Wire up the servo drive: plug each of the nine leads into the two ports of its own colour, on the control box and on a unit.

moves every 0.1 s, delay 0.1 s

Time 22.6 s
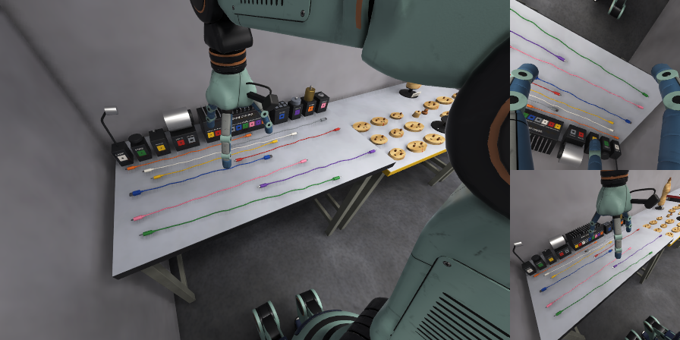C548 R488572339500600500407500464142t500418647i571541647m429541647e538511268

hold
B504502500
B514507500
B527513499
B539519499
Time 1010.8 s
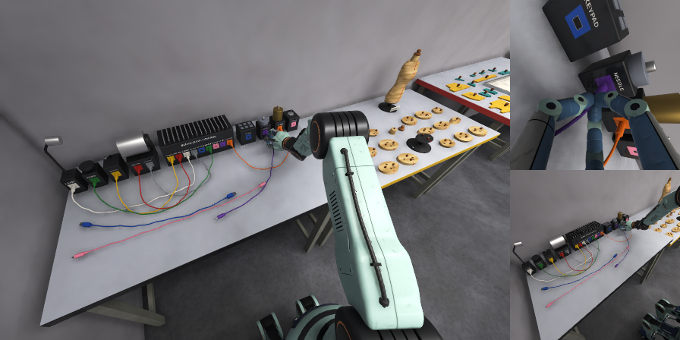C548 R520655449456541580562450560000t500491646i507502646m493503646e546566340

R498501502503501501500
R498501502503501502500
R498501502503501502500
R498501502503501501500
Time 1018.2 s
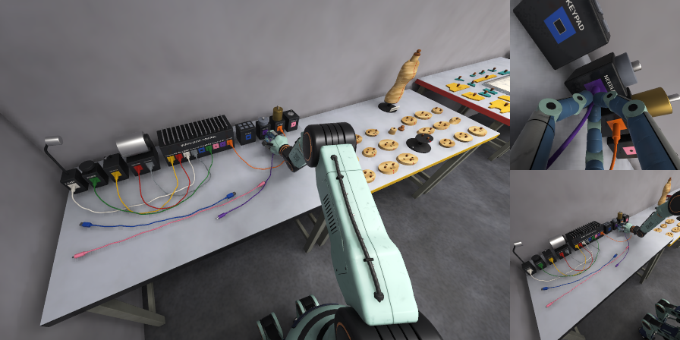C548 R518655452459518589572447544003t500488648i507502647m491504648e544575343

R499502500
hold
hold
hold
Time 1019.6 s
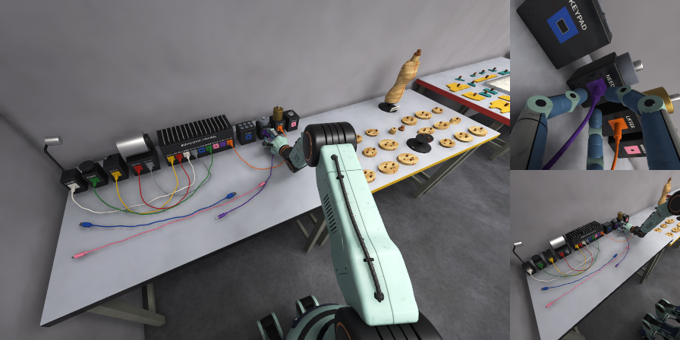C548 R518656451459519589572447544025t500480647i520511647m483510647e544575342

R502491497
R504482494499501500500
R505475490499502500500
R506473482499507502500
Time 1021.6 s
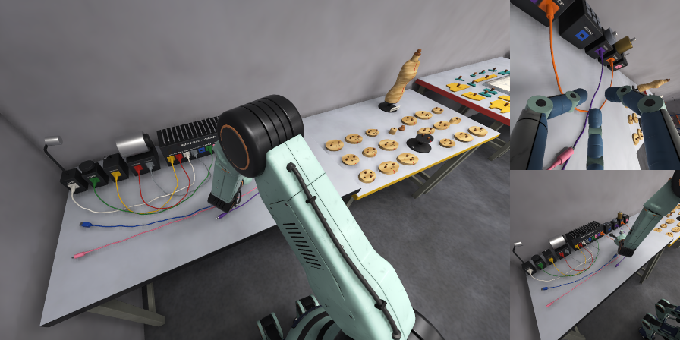C548 R495643393533530589588455483025t500481647i520511647m484510647e501545312

R478508473495516503500
R479507475494515504500
R479507476493515504500
R477507476493515505500
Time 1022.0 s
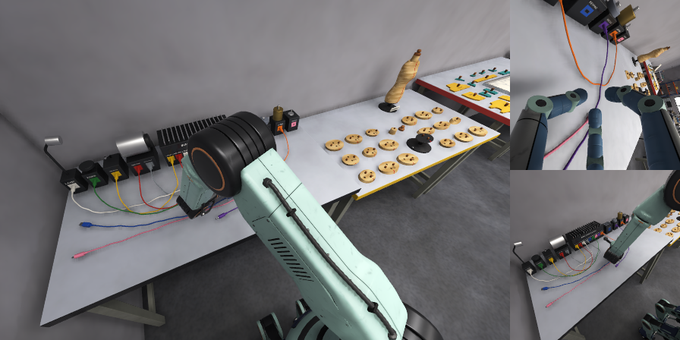C548 R486647380551538577583457466025t500481647i520511647m484510647e492549306

R478507477493514506500
R481509482492514507500
R487512488492513506500
R493515494494510504500
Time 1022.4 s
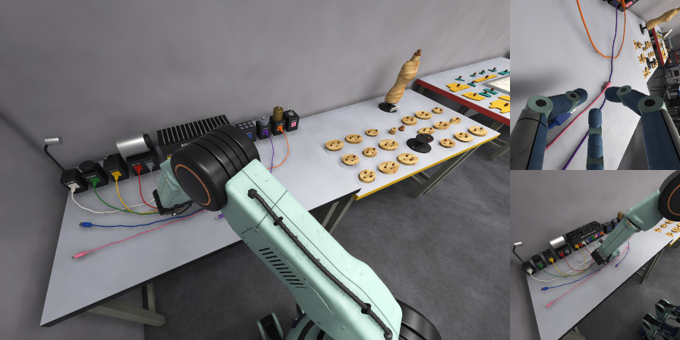C548 R477650370563551559578459452025t500481647i520511647m484510647e486553303

R497516499496508503500
R499514501497506502500
R500509501498503501500
R501504501
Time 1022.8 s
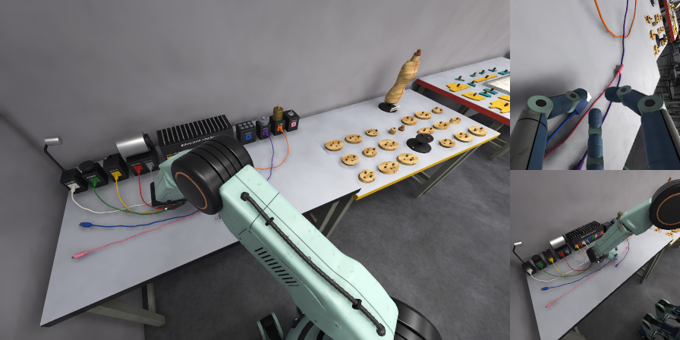C548 R475657368567558547573459446025t500481647i520511647m484510647e484559306

hold
hold
hold
R500501499500502500500
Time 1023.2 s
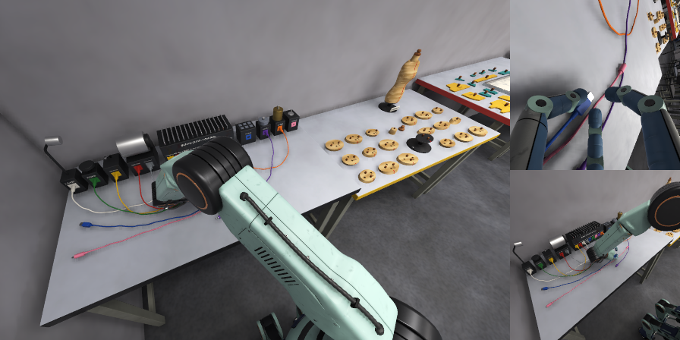C548 R475658368567558546573459445025t500481647i520511647m484510647e484560306

R500502498500503500500
R499503498
R499503498
R499503498
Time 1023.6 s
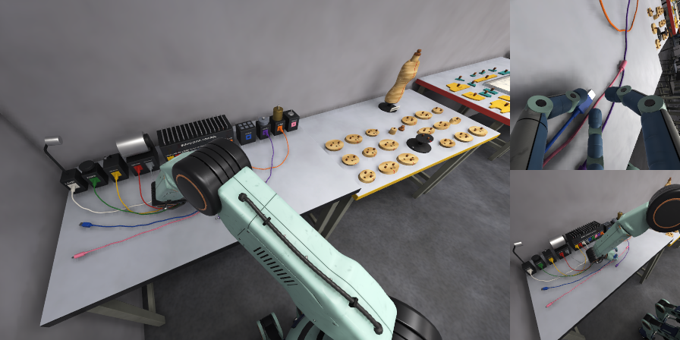C548 R475659367568558544572459443025t500481647i520511647m484510647e484561306

R499503498
R499503499
R499503500
R499503501
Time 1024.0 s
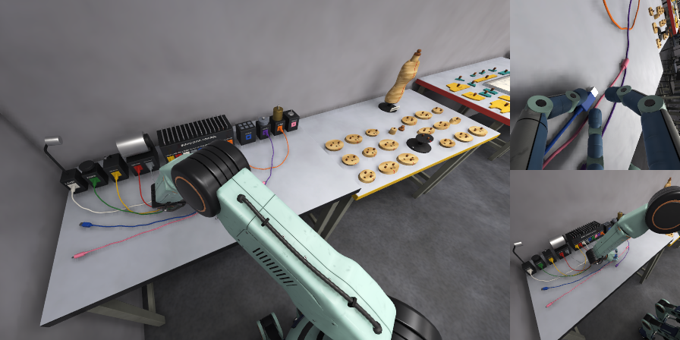C548 R474661367568558544572459444025t500481647i520511647m484510647e483562306

R499503502
R499502502
R499501502
hold
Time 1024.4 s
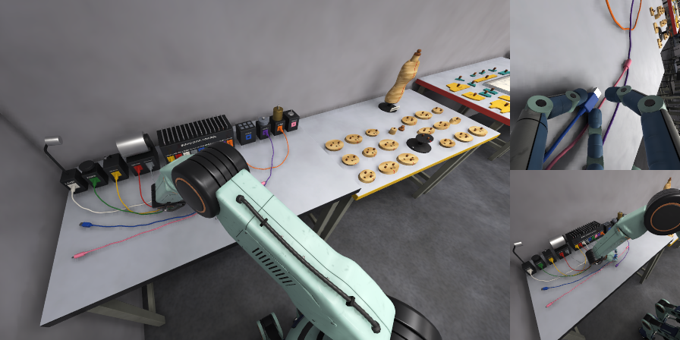C548 R474662367568558544572459443025t500481647i520511647m484510647e483564306

hold
hold
R500501499
R500502499
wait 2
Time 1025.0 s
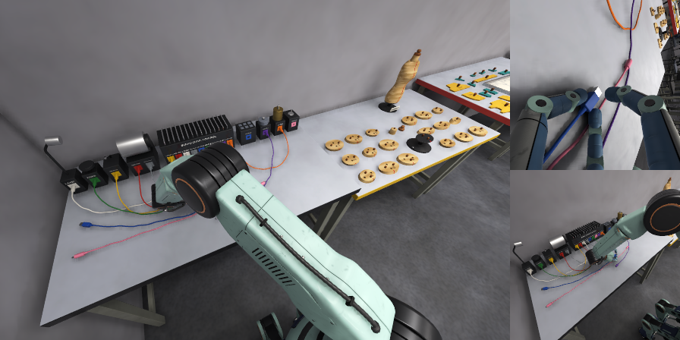C548 R474662367568558544572459444025t500481647i520511647m484510647e483564307

hold
hold
Rt500506500m503498500
hold
hold
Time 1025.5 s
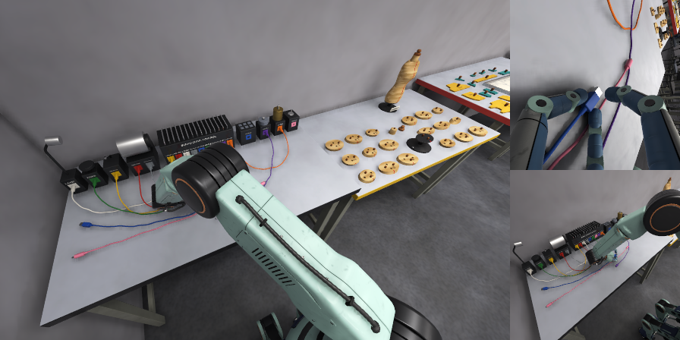C548 R474662367568558544572459444024t500482647i520511647m484509647e483564307

Rt500503499m503498498
Rt500504498m504496497
Rt500505498m505495496
Rt500506498m505494496
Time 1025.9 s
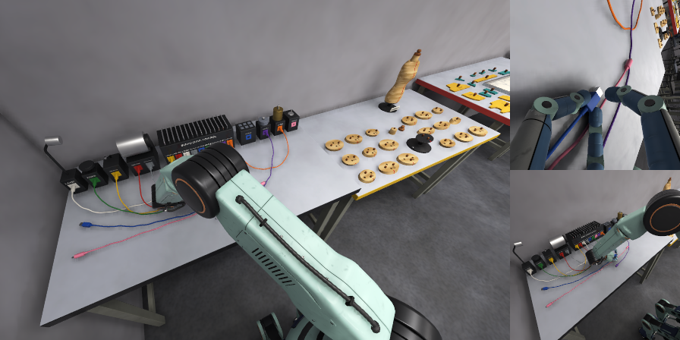C548 R474662367568558544572459444020t500486647i520511647m486509647e483564307

Rt500506498m506493496
Rt500506497m506492496
hold
hold
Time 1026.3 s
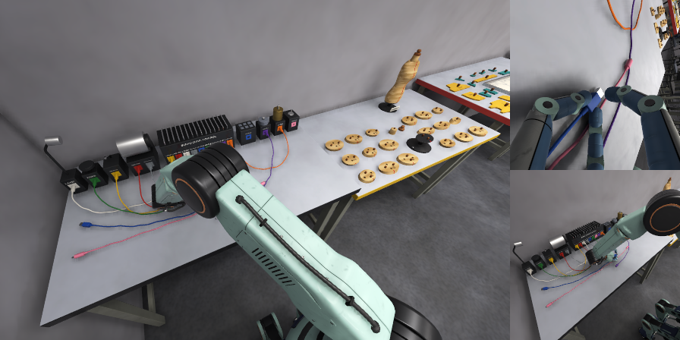C548 R474662367568558544572459444020t500486647i520511647m486509646e483564307

R500496500
R501493501
R505489503500501500500
R511486506500502500500
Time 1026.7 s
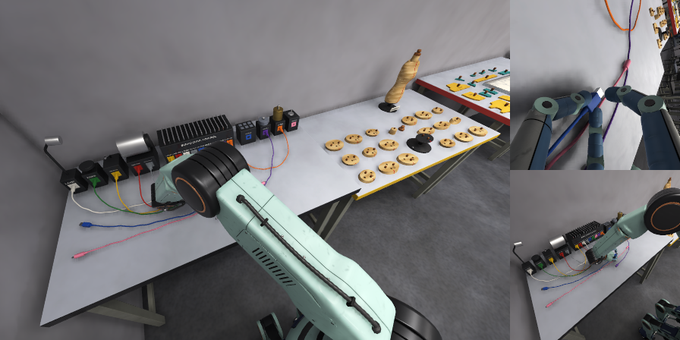C548 R474661368568558544572459444020t500487646i520511647m486509646e483563306

R518485510500503501500
R524487512
R527488514500503500500
R527489515500503500500
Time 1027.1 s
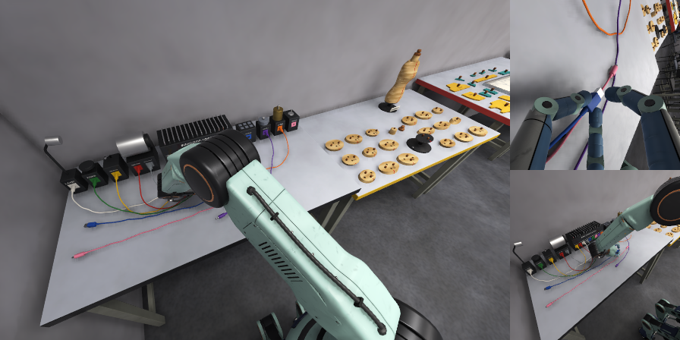C548 R481655371569559542570460441020t500487646i520511647m486509646e488557308

R528491516500503500500
R528492516500503500500
R528494515500502499500
R528495516500502499500
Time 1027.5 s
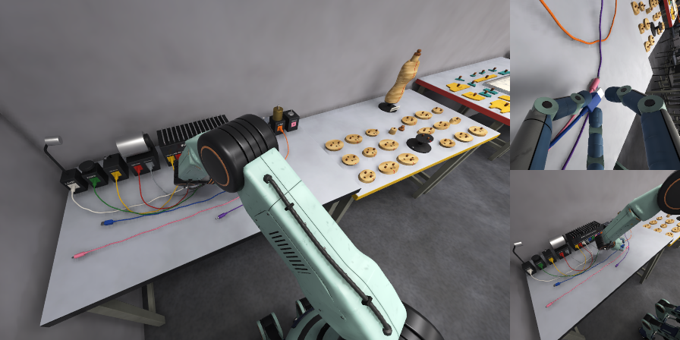C548 R493651378571559539568460438020t500487646i520511647m486509646e495553312

R528496516
R529497516
R529497516500499500500
R528498515
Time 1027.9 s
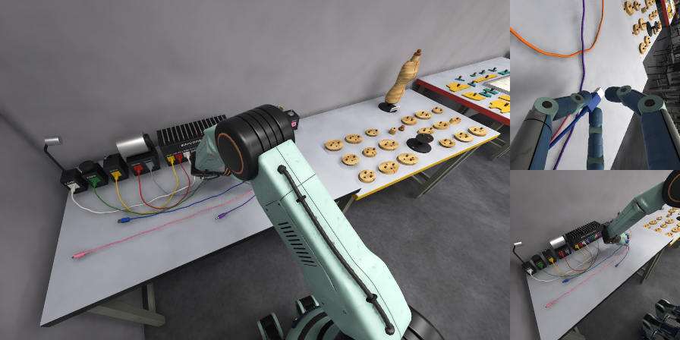C548 R506649385572559537566459437020t500487646i520511647m486509646e502550316

R529499514500499500500
R529499514
R529499514501499500500
R530498515
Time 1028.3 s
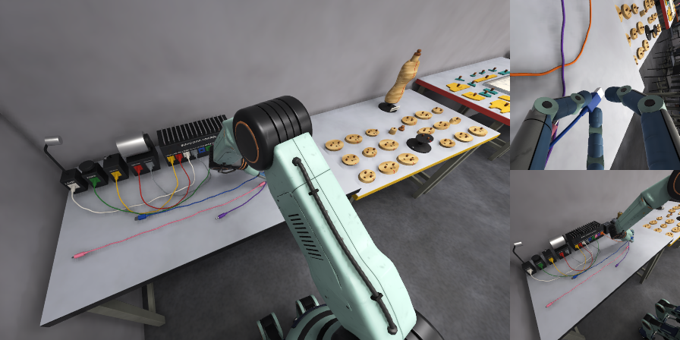C548 R519648392571559538567459438020t500487646i520511647m486509646e508548319

R528498515500498500500
R528499516500497500500
R528500516500494500500
R528500516500492500500
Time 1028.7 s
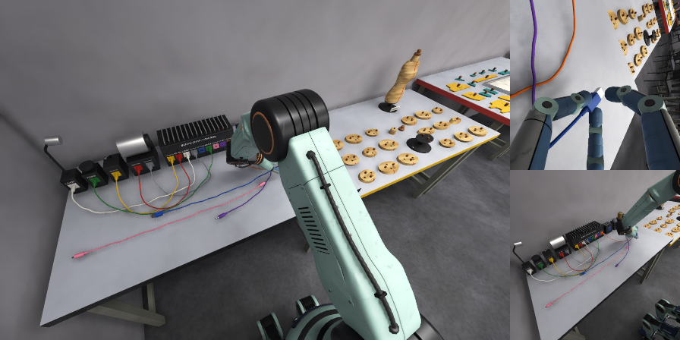C548 R532648399570559540569460440019t500487646i520511647m486509646e515547322

R528499516500491500500
R528499516500490500500
R528499515500490500500
R527499515501491500500
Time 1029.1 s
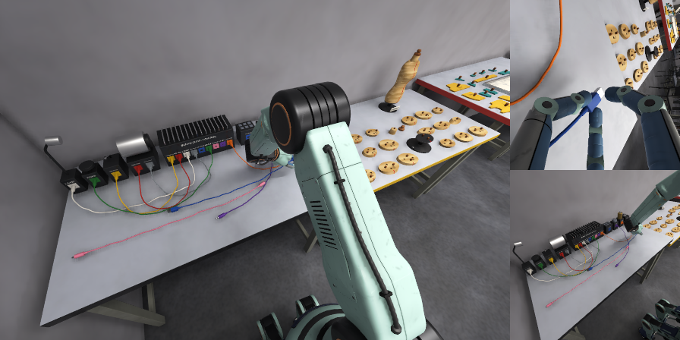C548 R544648406564559549576459449019t500487646i520511647m486509646e523544323

R523499514501493500500
R518499511500494500500
R512500507500496500500
R508500504500498500500
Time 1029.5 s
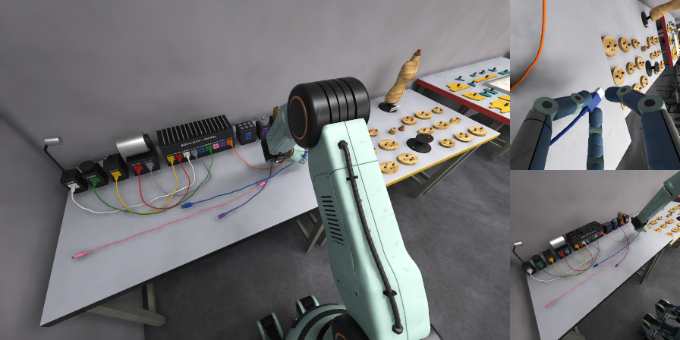C548 R554647413558559556581460458019t500487646i520511647m486509646e530543324

hold
R501500501500499500500
hold
hold
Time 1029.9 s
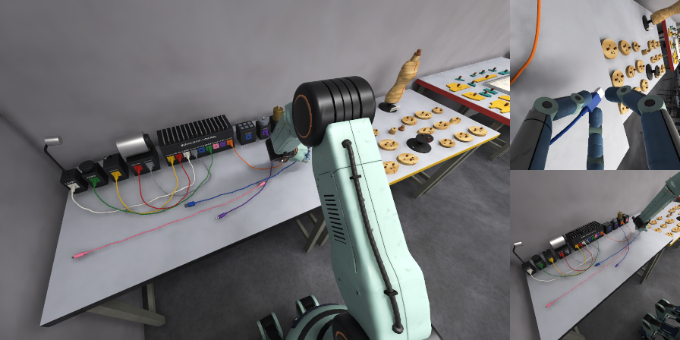C548 R556647414557559558582459460019t500487646i520511647m486509646e532543325

R500499501500499500500
R499499502500497500500
R499499503500494500500
R498499506500492500500
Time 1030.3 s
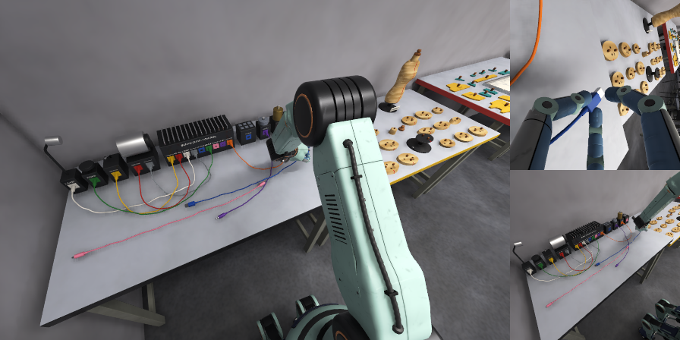C548 R556647414556559559583459462019t500487646i520511647m486509646e532542324

R497498508500489500500
R496499509500487501500
R496499509501486501500
R496498508501486500500
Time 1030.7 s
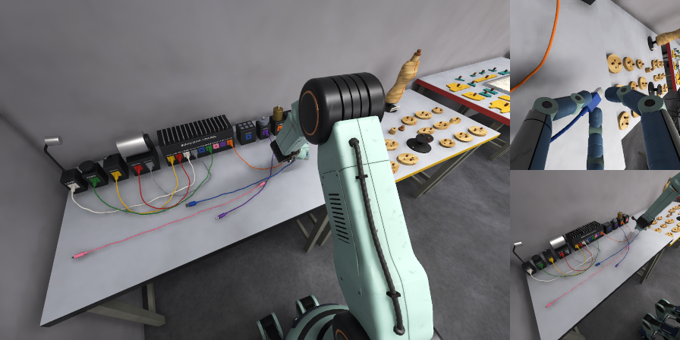C548 R554647418546559567588460476019t500487646i520511647m486509646e534541324

R495498508500487500500
R495498508500487500500
R495498508500486500500
R495499508500486500500
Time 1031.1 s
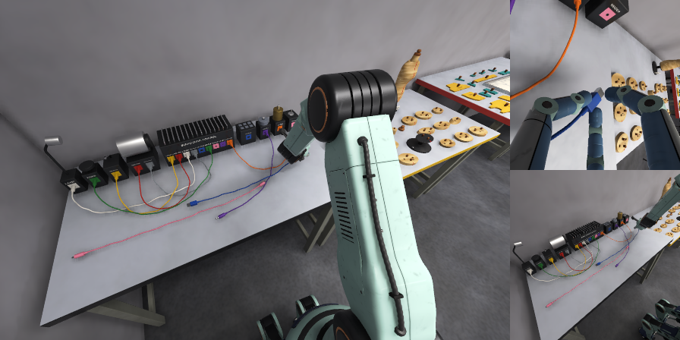C548 R552646422531558575591460494019t500487646i520511647m486509646e538539323

R493500507500486500500
R491500506500486501500
R489500505500486501500
R488500504500486500500
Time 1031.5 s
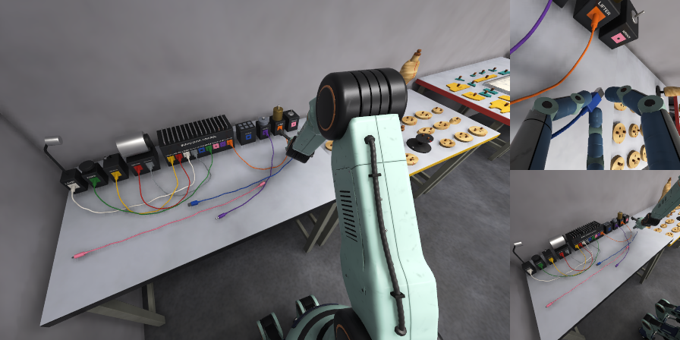C548 R548646425515559580591460513019t500487646i520511647m486509646e541539324

R486500504500486500500
R485500503500486500500
R484500503500486500500
R482499504500486500500
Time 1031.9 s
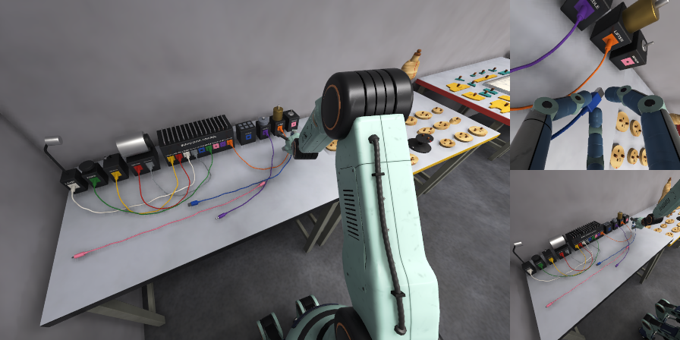C548 R542646427498559581586459531019t500487646i520511647m486509646e543539324

R481500504500486501500
R481501504500486501500
R480501504500487500500
R477500505500488500500
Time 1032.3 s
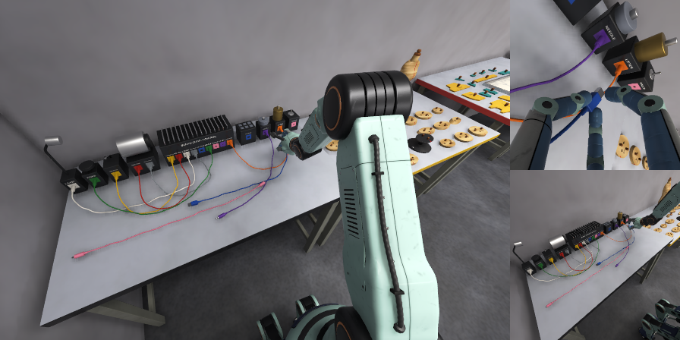C548 R533646428482559579578460548019t500487646i520511647m486509646e544540325

R475501503500489500500
R474503502501490499500
R473504503501492499500
R472504505500492500500
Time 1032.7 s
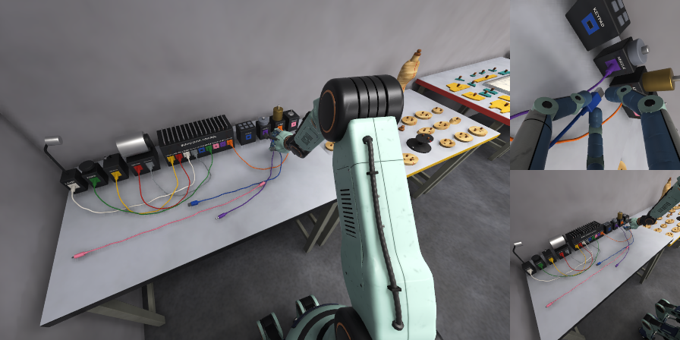C548 R522646430470559575569459560019t500487646i520511647m486509646e542543327

R474505505500492500500
R475506505501494499500
R474506507501498499500
R474507508501502499500
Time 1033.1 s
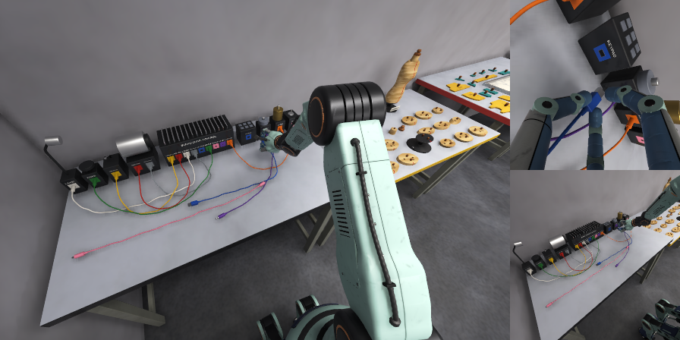C548 R510649432462559572561458567019t500487646i520511647m486509646e539547329

R477507511501503499500
R482507514501503499500
R487506514501502500500
R491506512
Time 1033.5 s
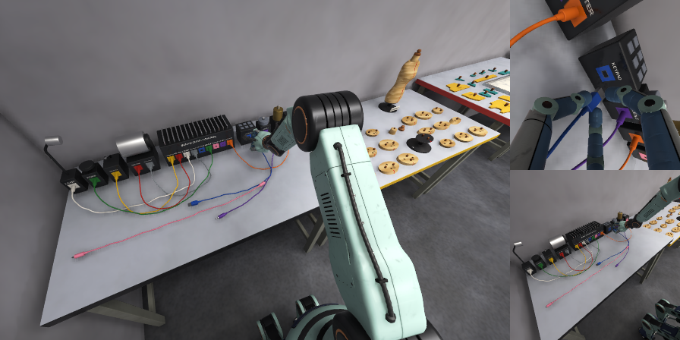C548 R500652437466558574563456564019t500487646i520511647m486509646e533552331

R493504509
R496502505
R498500502
hold
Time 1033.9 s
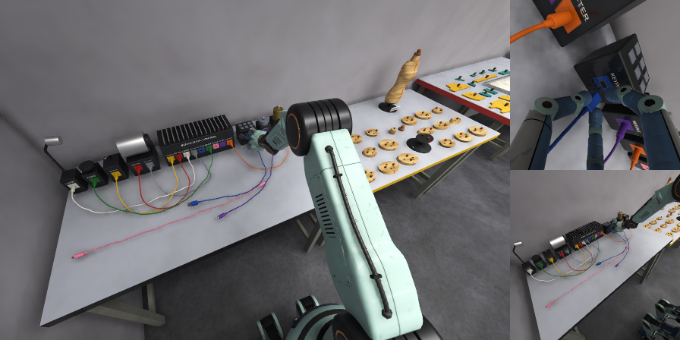C548 R502657439466558574564456563019t500487646i520511647m486509646e535560332

hold
R499500501500501499500
R498500502
R497501502499501499500
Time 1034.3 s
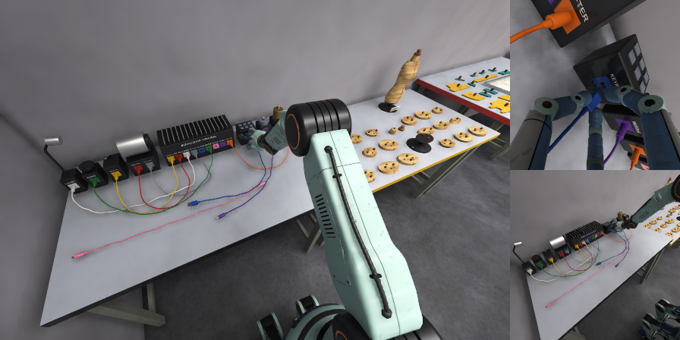C548 R497654441467558574564456563019t500487646i520511647m486509646e530557333

R498501503499502499500
R498500504
R499500503
R500500502
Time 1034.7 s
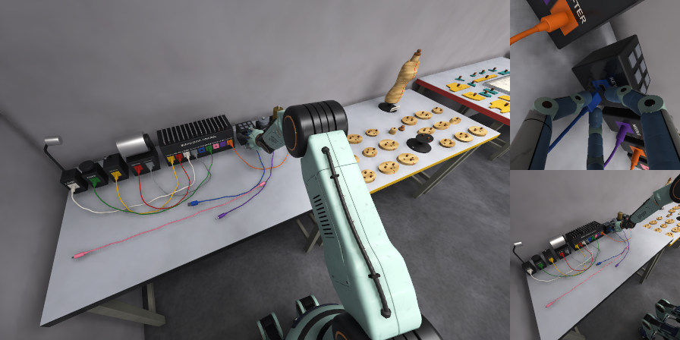C548 R496654442469559574564455562019t500487646i520511647m486509646e529558333

hold
hold
R499499500
hold
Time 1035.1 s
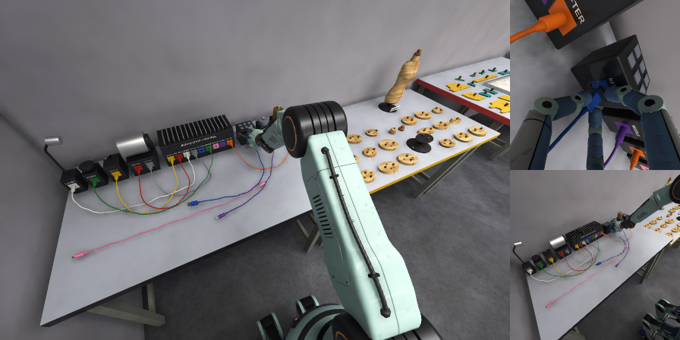C548 R496654443469559574564455562020t500487646i520511647m486509646e529558334

R498499501
R499500502
R499500502
R499500503
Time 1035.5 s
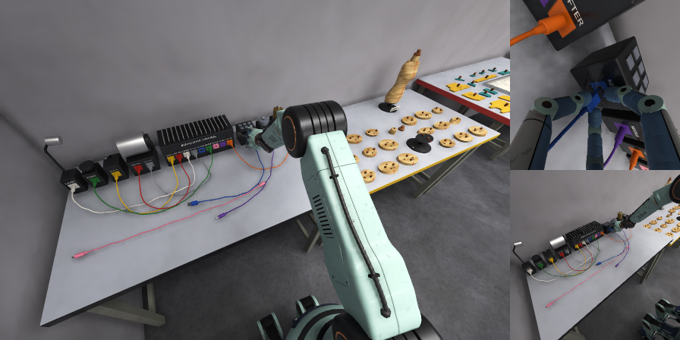C548 R495653443469559574564455562020t500486646i520511647m486508646e529558334

R498500504
R497500504
R498500504
hold
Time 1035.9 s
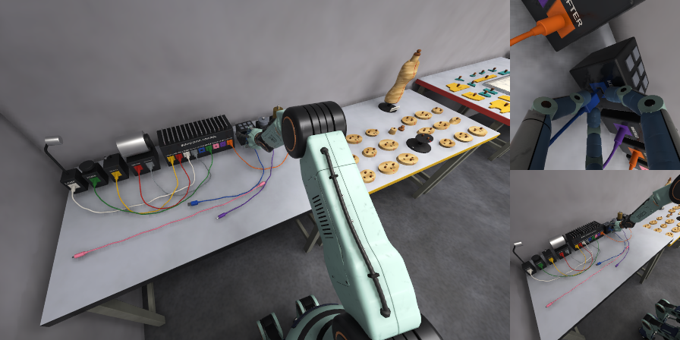C548 R495653443469559574564456562020t500485647i520511647m485507646e529558334

hold
Rt500502500m503503502
Rt500503500m505504502
Rt500504499m507504501
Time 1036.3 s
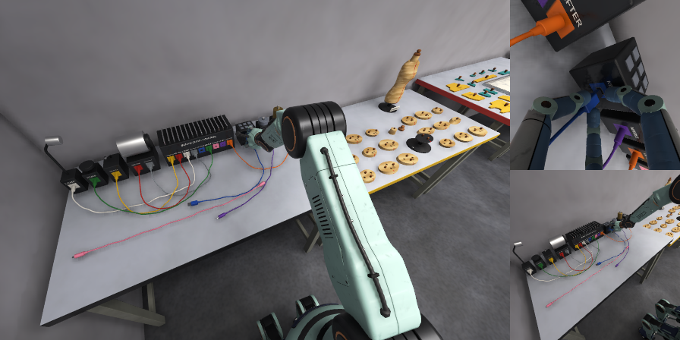C548 R495653444469559574564455562021t500485647i520511647m485507647e529558334

R500501500t500504499m507500499
R501500498m505495497
R501500497t500502498m502490495
R501499496
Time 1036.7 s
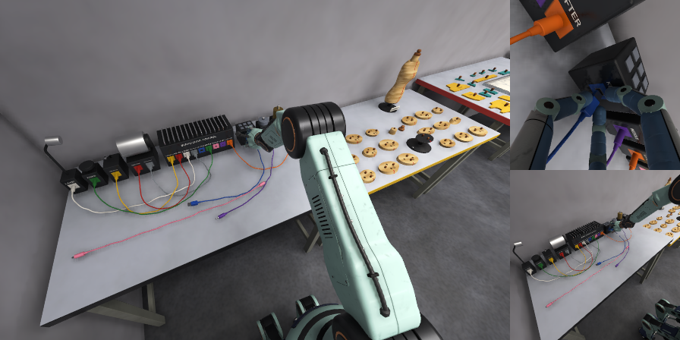C548 R495653444469559574564455562019t500487647i520511647m490513648e529559334

R501499496
Rt500501500m496496500
Rt500503500m495495501
R500500500t500504499m495494500
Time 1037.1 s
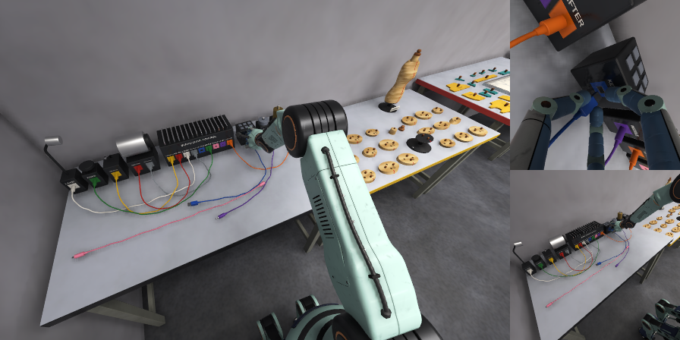C548 R495653442469559575564455562020t500485647i520511647m487509646e529557333

Rt500506498m499493499
Rt500506497m504494498
Rm511496496
hold
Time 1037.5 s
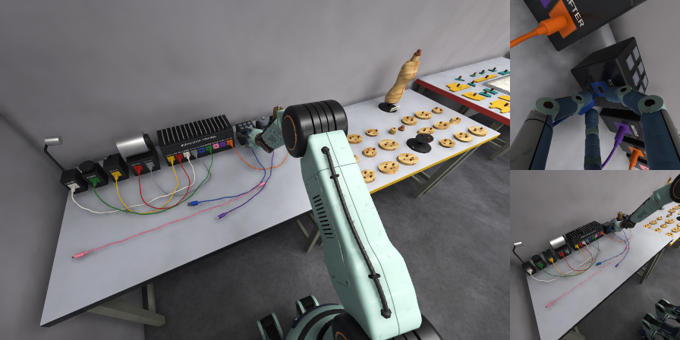C548 R495653442469559574564455562022t500488647i520511647m480506648e529557333

hold
hold
Rt500497501m506498497
Rt500495502m508497496
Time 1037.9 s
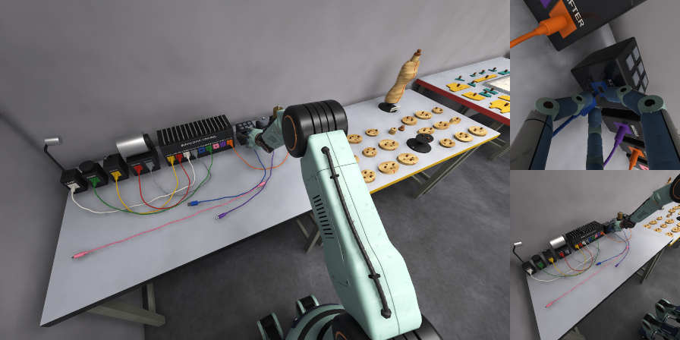C548 R495653442469559574564455562020t500488646i520511647m484509648e529557333

R500500499t500495502m509495495
R501500497m507494495
R502501495t500503498m503494497
R503502494t500509496m499495500
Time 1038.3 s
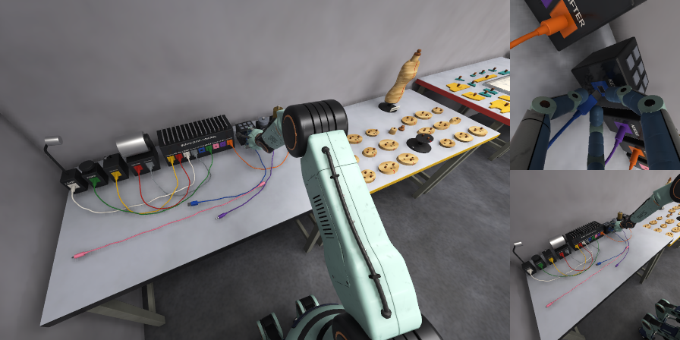C548 R496653442469559574564455562020t500481649i520511647m491507644e529557333

R503504493500499500500
R503506493500498500500
R504509493500497501500t500505498m495501502
R504509495500496501500t500505499m495502502
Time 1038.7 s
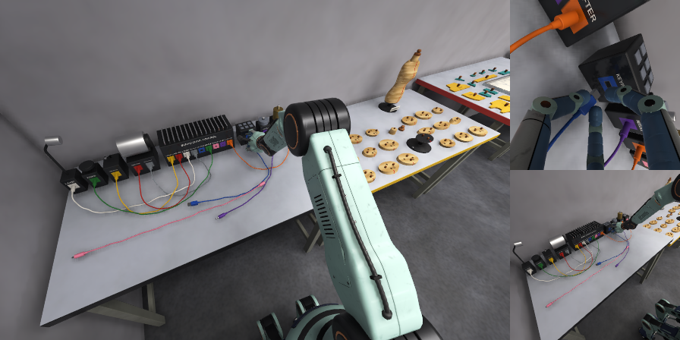C548 R497655439468559574563455563018t500486647i520511647m488507646e530556333

R503511496499495501500m495503502
R502512497499494501500t500499501m499501500
R502511498t500497501m502500499
R502508498m503499499
